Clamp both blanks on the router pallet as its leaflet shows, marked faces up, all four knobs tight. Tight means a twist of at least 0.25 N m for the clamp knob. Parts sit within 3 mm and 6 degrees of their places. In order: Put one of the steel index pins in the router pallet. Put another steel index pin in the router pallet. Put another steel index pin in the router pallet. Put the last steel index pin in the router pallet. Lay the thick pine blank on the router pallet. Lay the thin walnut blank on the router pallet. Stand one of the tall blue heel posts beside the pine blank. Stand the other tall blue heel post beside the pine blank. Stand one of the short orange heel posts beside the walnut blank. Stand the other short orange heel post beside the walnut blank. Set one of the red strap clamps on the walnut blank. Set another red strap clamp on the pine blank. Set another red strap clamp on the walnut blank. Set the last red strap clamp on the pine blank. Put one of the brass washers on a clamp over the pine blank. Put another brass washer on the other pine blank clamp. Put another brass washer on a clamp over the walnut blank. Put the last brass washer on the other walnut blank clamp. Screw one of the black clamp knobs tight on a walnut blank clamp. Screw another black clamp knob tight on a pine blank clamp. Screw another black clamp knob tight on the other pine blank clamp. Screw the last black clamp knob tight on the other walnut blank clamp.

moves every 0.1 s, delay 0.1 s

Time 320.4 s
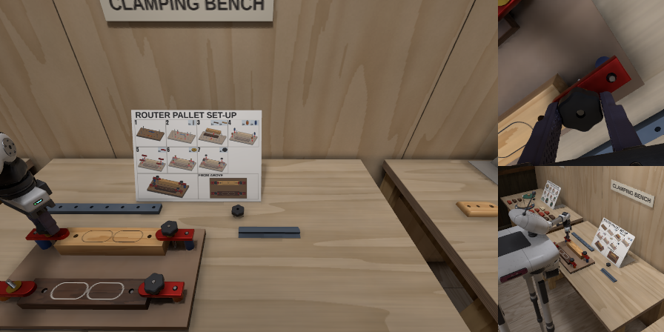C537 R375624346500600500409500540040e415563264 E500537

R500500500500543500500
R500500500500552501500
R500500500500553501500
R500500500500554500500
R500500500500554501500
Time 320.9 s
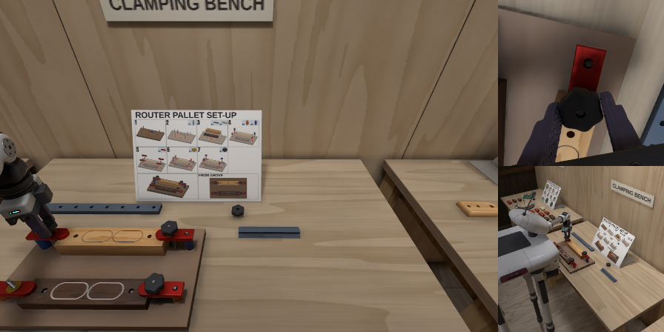C537 R375624346500600500468500595040e414565264 E500537

R500500500500554501500
R500500501500554500500
R500500501500554501500
R500500501500554501500
R500500501500554500500
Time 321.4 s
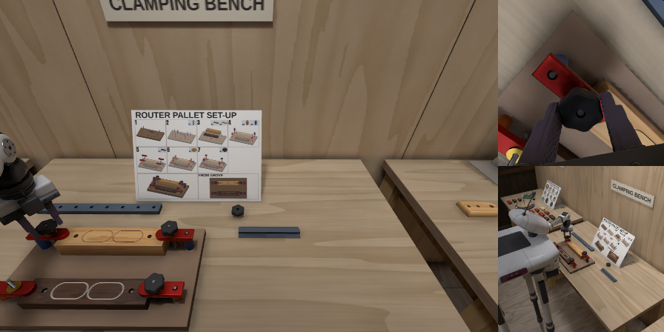C537 R375624345500600500563500578040e414567263 E500537

R500500501500555501500
R500500501500555501500
R500500501500554501500
R500499501500554501500
R500499501500554501500
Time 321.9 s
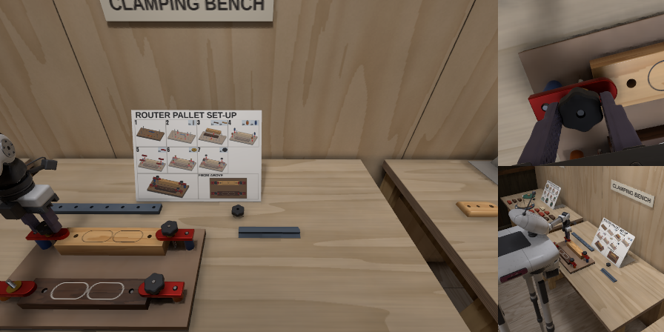C537 R375624345501600500599499487040e414569263 E500537

R500499501500554501500
R501499501500554501500
R501499501500554501500
R501499501500555501500
R501499501501555501500
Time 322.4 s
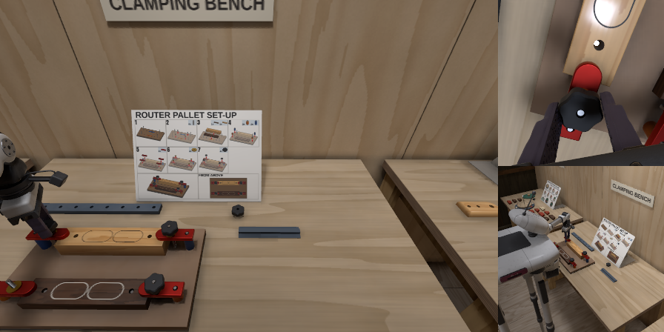C537 R375625345501600499542499409040e413571264 E500537

R501499501501554501500
R501499500501554501500
R501499500501554500500
R501499500500554500500
R501499500500551500500
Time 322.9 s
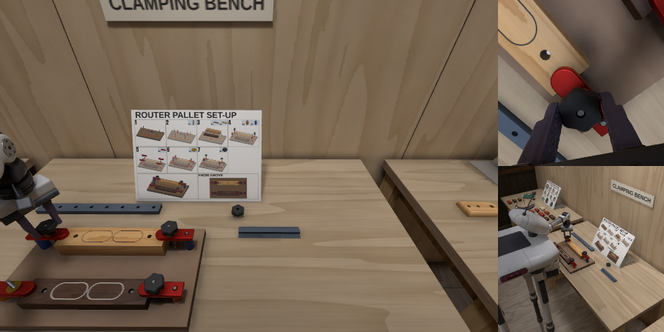C537 R375625346500600500445500416040e413572263 E500537

R501499500500532500500
hold
hold
R501499500500500500500
R501499500500500500514
R501499500500500500510
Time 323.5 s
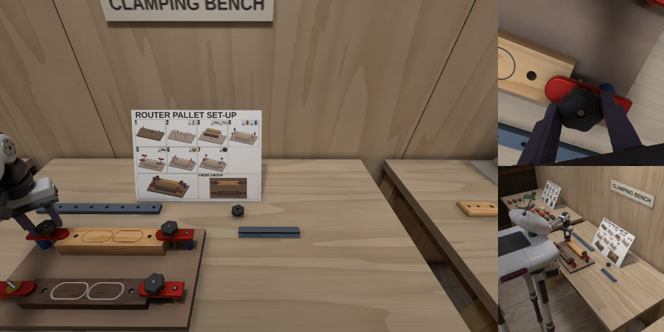C537 R375625346500600500418500443040e413572264 E500537

hold
hold
R500500499500496500500
R500501499500477500500
R500500500500457500500
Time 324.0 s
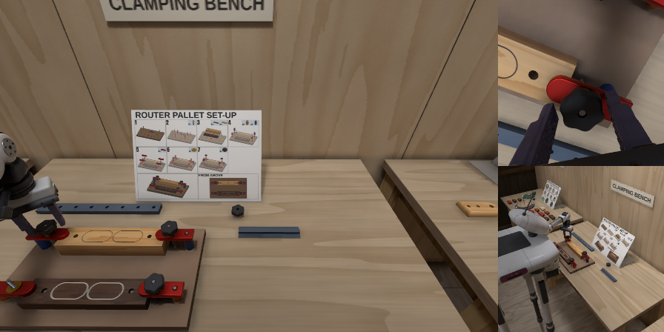C537 R375624346500600500421500438050e413572263 E500537

R500500500500448500500
R500500500501447499500
R500500500501447499500
R499500500500446500500
R500500501500446500500
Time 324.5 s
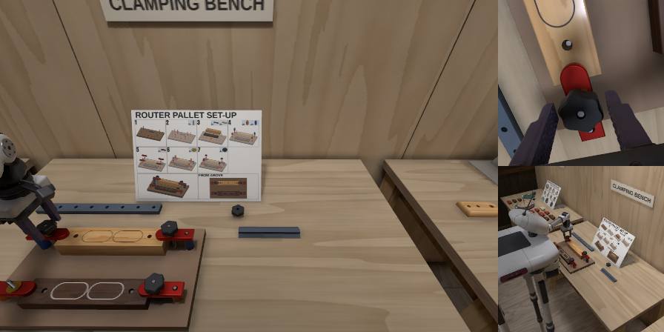C537 R375624346500600500506500400050e413571263 E500537

R500500500500446500500
R500500500500447500500
R500499500501447500500
R500500500501446499500
R500500499500446499500
